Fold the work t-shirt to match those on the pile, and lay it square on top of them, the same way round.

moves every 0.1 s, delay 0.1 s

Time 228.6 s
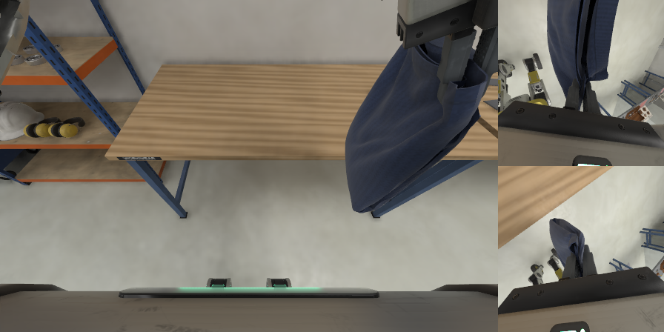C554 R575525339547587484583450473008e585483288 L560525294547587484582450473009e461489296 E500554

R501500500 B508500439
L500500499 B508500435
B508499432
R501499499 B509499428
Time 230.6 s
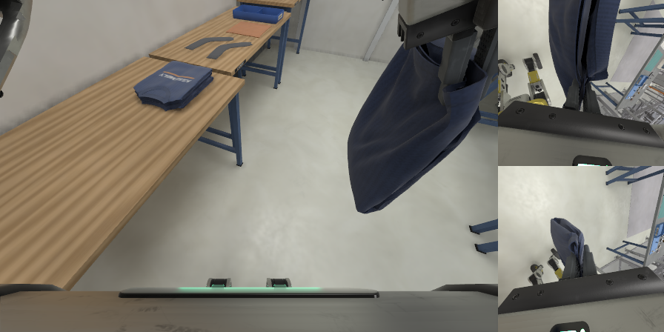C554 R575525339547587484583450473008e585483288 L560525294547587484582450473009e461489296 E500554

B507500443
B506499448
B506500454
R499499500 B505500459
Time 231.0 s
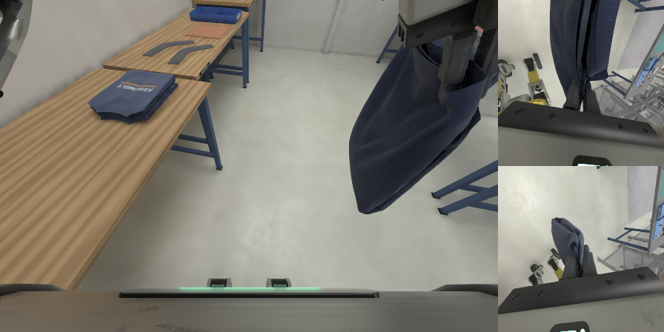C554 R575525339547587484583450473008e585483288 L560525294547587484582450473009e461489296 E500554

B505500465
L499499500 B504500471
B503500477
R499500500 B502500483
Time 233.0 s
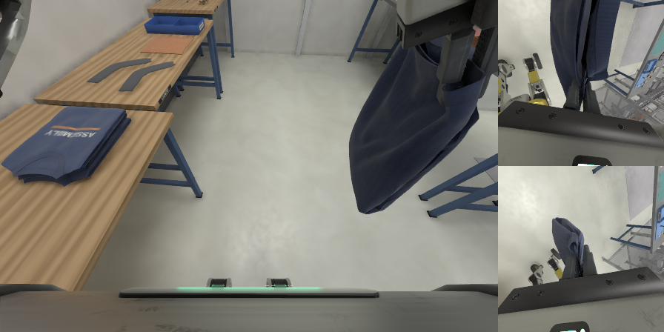C554 R574525339547587484582450473008e586483283 L560525294547587484582450473009e463489293 E500554

B570500501
B570500501
B569500501
B566500501
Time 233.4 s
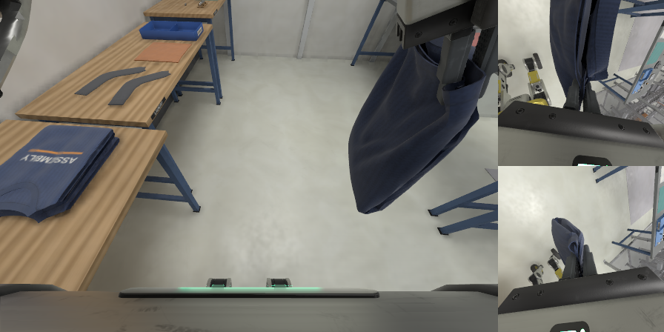C554 R574525339547587484582450473008e586483283 L560525294547587484582450473009e463489293 E500554

B564500501
B561500501
B557500501
B551500501
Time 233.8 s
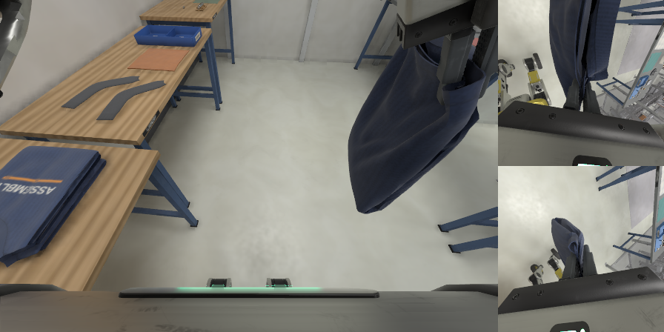C555 R574525339547587484582450473008e586483284 L560525294547587484582450473009e463489294 E500554

R500499499501500500500 B546500501
B541500501
B535500501
B527500501
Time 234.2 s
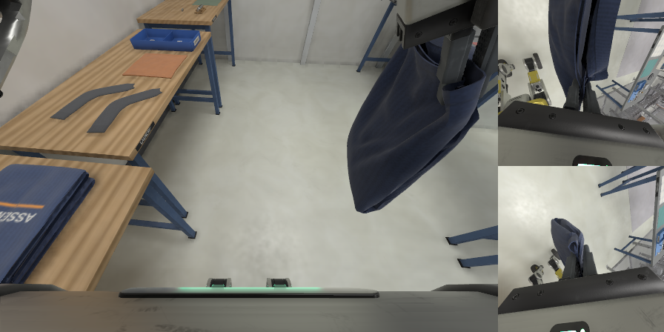C554 R574525339547587484583450473008e586483285 L560525294547587484582450473009e463489295 E500554

B520500500
B513500500
B506500500
B502500502
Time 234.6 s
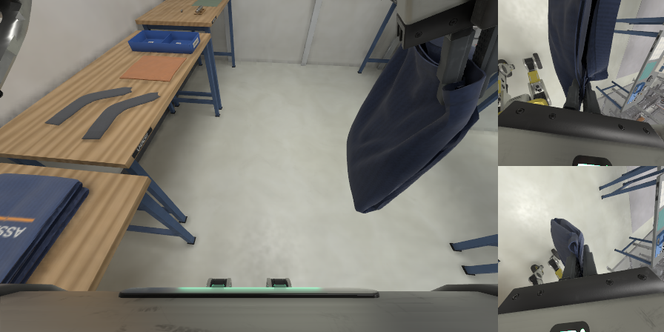C555 R574525339547587484583450473008e586483286 L560525294547587484582450473009e463489297 E500554

B501500507
B503500513
B505500519
B506501525
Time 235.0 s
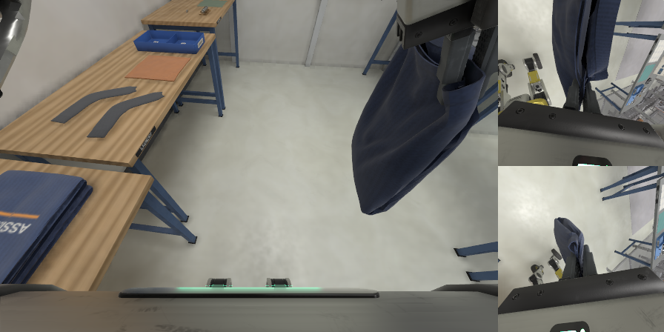C554 R574525339547587485583451473008e587483286 L560525294547587484582450473009e463489297 E500554

R499500500 B507501530
B508500536
B509500541
R500500501 L499500501 B510500546
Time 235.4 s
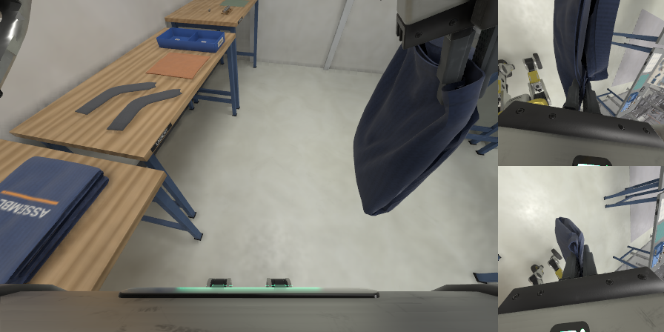C554 R574525339547587484583450473008e587483285 L560525294547587484582450472009e464489297 E500554

B511501551
L499500500500499500500 B512501556
R499500500 B513501560
B514500563
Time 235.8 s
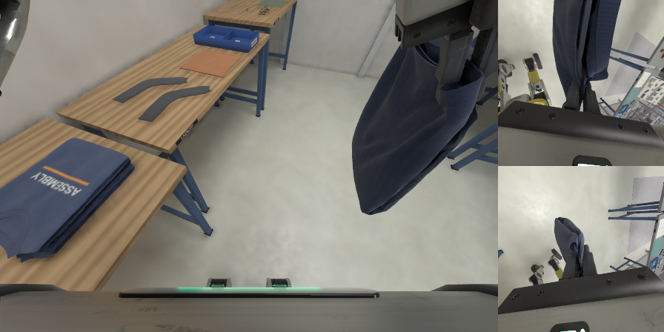C554 R574525340547587484582450473008e588483284 L559525294547587484582450473009e464489297 E500554

B515501567
B516501571
B516501574
R499499501500499500500 B517501576
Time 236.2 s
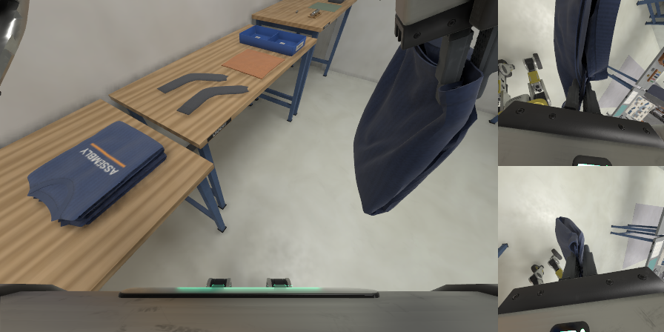C554 R574525339547587484582450473008e588483283 L559525294547587484582450473009e464489297 E500554

L500499500 B517501578
R499500500 B518501580
B518502582
B518502583
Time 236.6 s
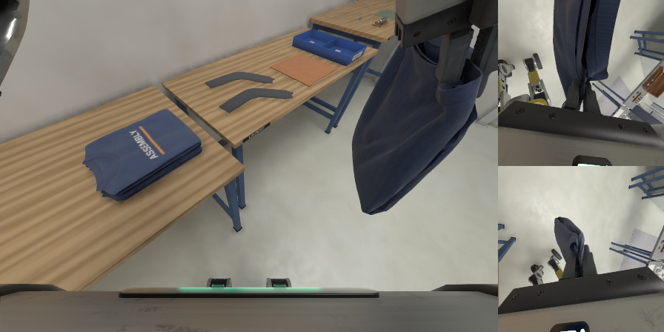C554 R574525340547587485583450473008e588483283 L559525294547587484582450473009e465489297 E500554

B518501584
B518501584
B518501583
B518502583
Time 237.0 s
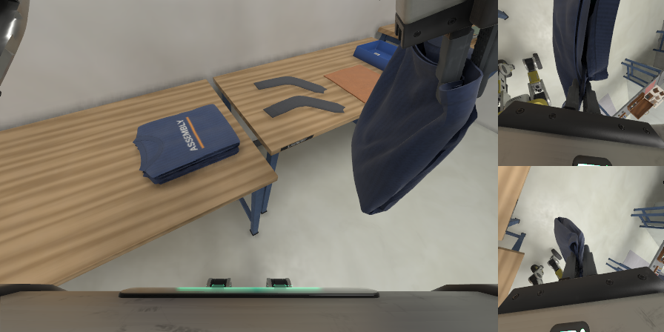C554 R574525340547587485583450473008e588483283 L559525294547587484582450473009e465489297 E500554

B518502582
B518501580
B518501578
B517501576
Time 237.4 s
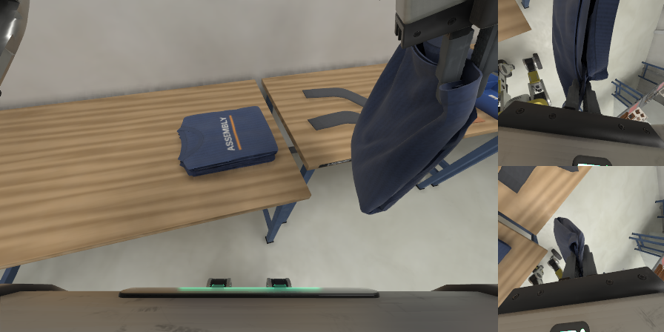C554 R574525340547587485583450473008e588483283 L559525294547587484582450473009e465489297 E500554

B516501574
B515501571
B515501567
B514501563
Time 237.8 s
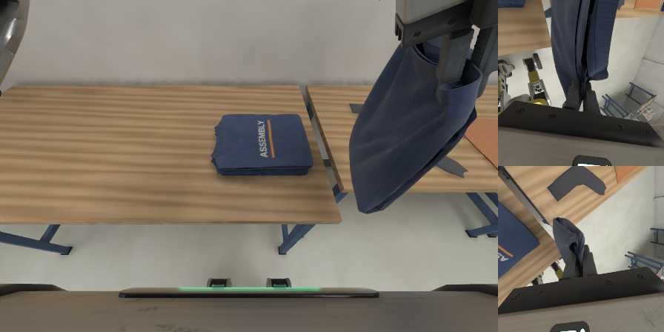C554 R574525340547587485583450473008e588483284 L559525294547587484582450473009e464489297 E500554

B513501560
L500500499 B512501556
B511500551
R501500499 B510500545
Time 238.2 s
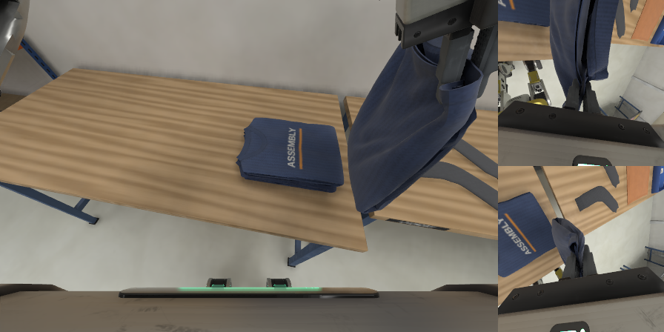C554 R574525340547587485583450473008e587483285 L559525294547587484582450473009e464489297 E500554

B509500540
B508500535
R500499500 B507500530
B505500525
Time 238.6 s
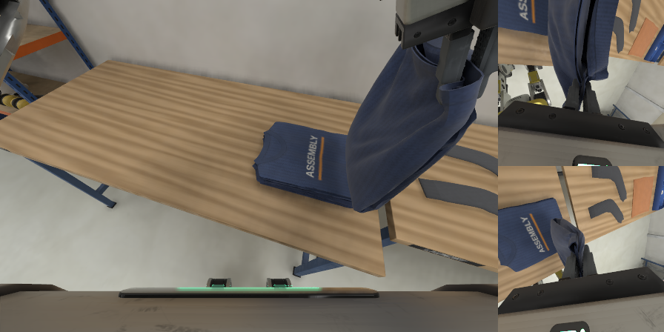C554 R574525339547587485583450473008e587483285 L559525294547587484582450473009e463489297 E500554

B504500519
B503500513
R501500499 L501500499 B502500507
hold
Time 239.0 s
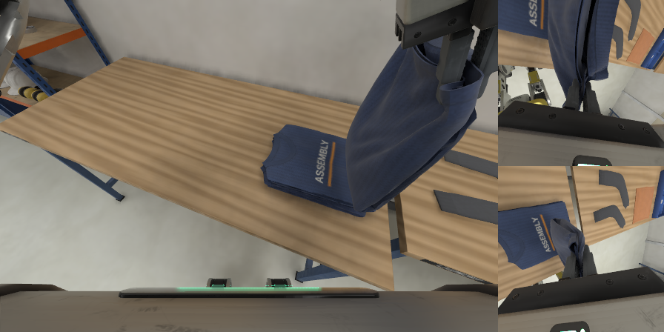C554 R574525339547587485583450473008e587483286 L559525294547587484582450473009e463489297 E500554

hold
hold
hold
hold
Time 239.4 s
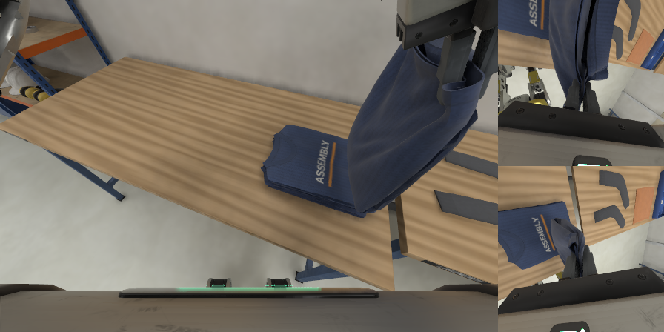C554 R574525339547587485583451473008e587483287 L560525294547587484582450473009e463489297 E500554

hold
hold
hold
hold
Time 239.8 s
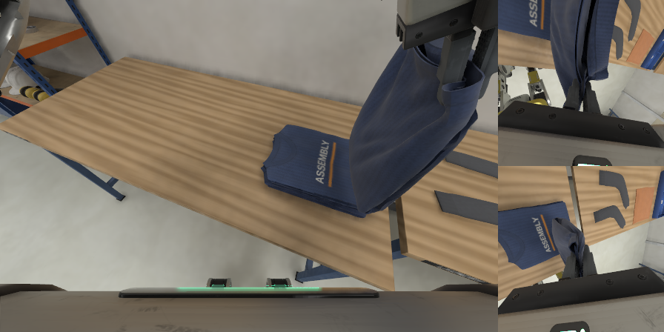C554 R574525339547587485583451473008e587483287 L560525294547587484582450473009e463489297 E500554

hold
hold
hold
hold
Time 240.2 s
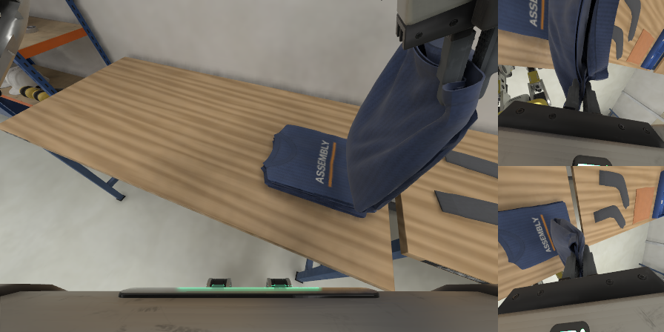C554 R574525339547587485583451473008e587483287 L560525294547587484582450473009e462489297 E500554

hold
hold
hold
B503500499
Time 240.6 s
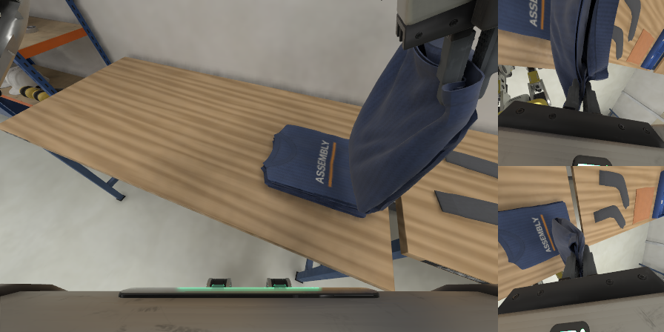C554 R574525339547587485583450473008e587483287 L560525294547587484582450473009e462489297 E500554

B514500494
B529500488
B541499484
B543499483
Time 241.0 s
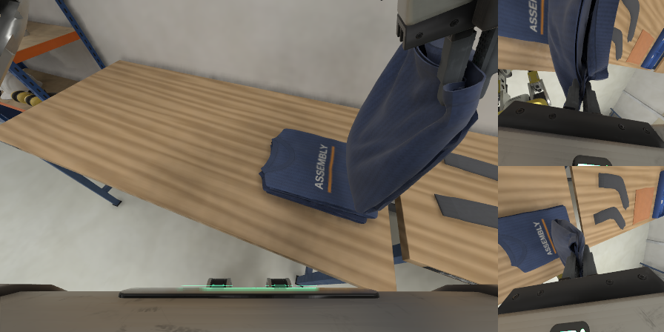C554 R574525339547587485583451473008e586483285 L560525294547587485582450473009e462489295 E500554

B535500486
B519500492
hold
hold
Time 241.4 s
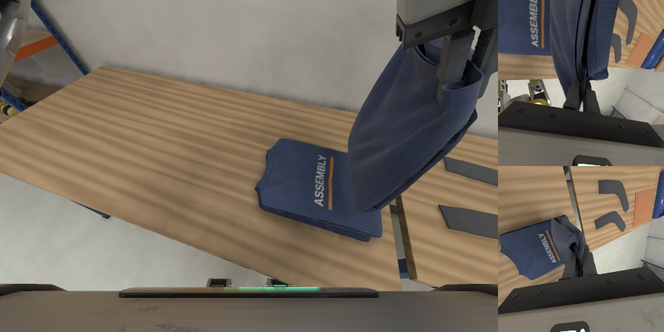C555 R574525339547587484583450473008e587483286 L560525294547587484582450473009e462489296 E500554

hold
hold
hold
hold
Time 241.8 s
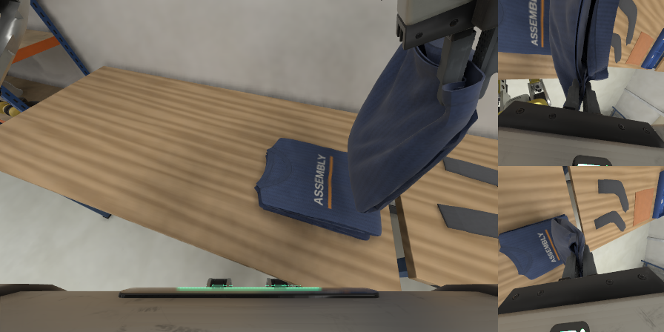C554 R574525339547587485583451473008e587483286 L560525294547587484582450473009e463489297 E500554

hold
hold
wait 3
R503501499 L502501499
R506503498500500499500 L505503498500500499500
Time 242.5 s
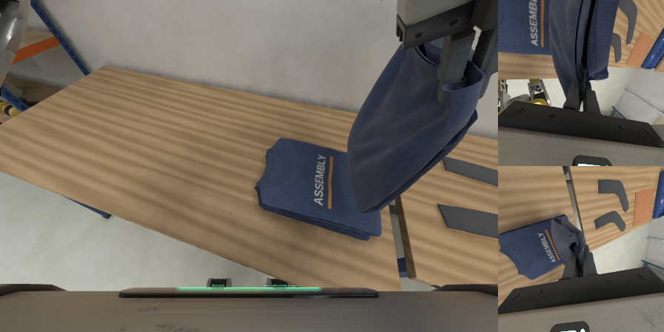C554 R575525339547587485583450473008e587483287 L560525294547587484582450473009e463489297 E500554

R508505497 L507504497
R508506497499500499500 L508505497499500499500
R509506497499500498500 L510505498499500498500
R510506496499500498500 L511506498499500498500
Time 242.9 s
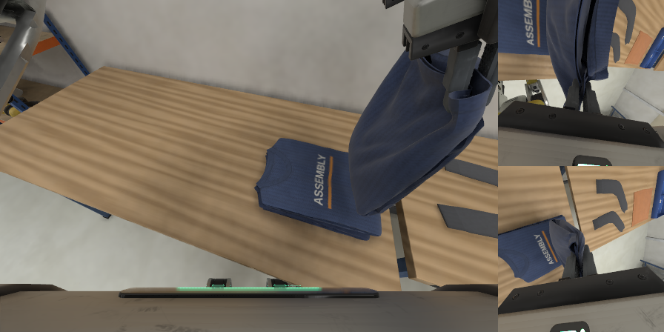C554 R578527338548586484582449473008e589483286 L563527293549586484581449473009e464490297 E500554

R510505496499500498500 L510506497499500498500
R511505496 L510505497
R511506496499500498500 L511505496500499498500
R512507496499500498500 L511505496499499498500
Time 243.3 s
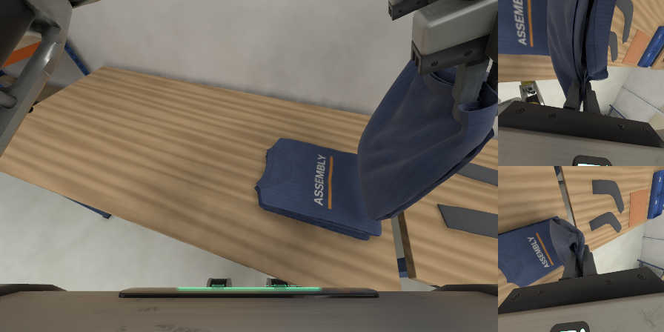C554 R583530336551585483580447473008e592485284 L568530291551584483580446473009e468493297 E500554

R511507496499500498500 L511506496499500498500
R510507496 L511506496499500498500
R510507496500500498500 L511505496499500498500
R510506497499500498500e504500496 L511505497500500498500
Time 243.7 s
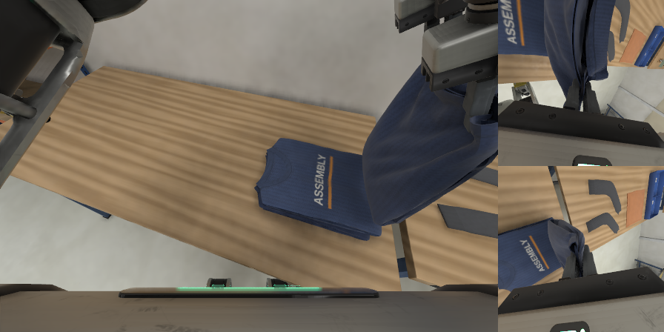C554 R587533334553583482579444474008e596486283 L573532290553583482579444474009e471495297 E500554

R509505497499500498500 L510505497500500498500
R508504497 L508504497
R508504497500500499500 L507504497499500499500
R507505498 L505505498
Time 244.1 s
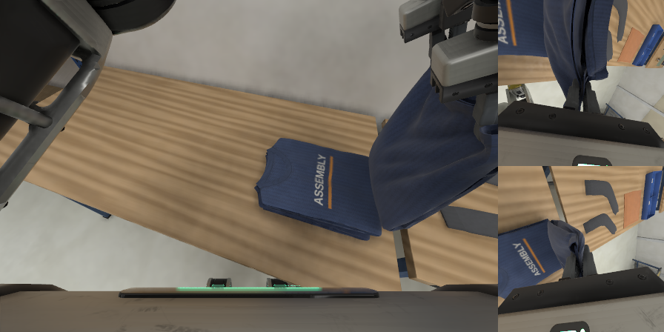C554 R592535333555582482577442474008e598487281 L577534288555582481577442474009e475497296 E500554

R503513499499500499500 L502513499500500499500e500504502
R500520500 L500520500e498505503
R500521501 L500520501e499506503
R500517500 L499516501
